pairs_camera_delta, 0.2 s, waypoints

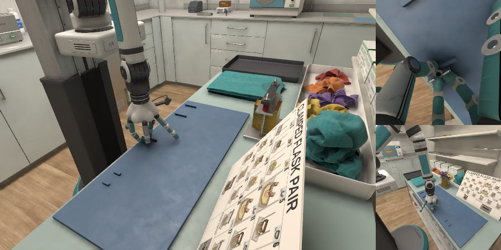R -147 46 806, 4 84 54, -35 52 -78, 13, tips 0 -14 146, 102 -33 139, 9 12 146, -9 12 146, -102 -33 138. Base. Camera 496, -4 -84 -54

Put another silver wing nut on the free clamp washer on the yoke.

position x=-1 y=-15 z=-9 rotation rx=+0.0 ry=+0.4 rz=+0.2 grip=-13 thumb thumb_x=+0 thumb_y=+7 thumb_z=-4 index index_x=-2 index_y=+0 index_z=+1 middle middle_x=-4 middle_y=-5 middle_z=-3 ring ring_x=+5 ring_y=-6 ring_z=-4 little little_x=+11 little_y=+3 little_z=+6 | base forward=+1 left=+0 turn_left=+0.0
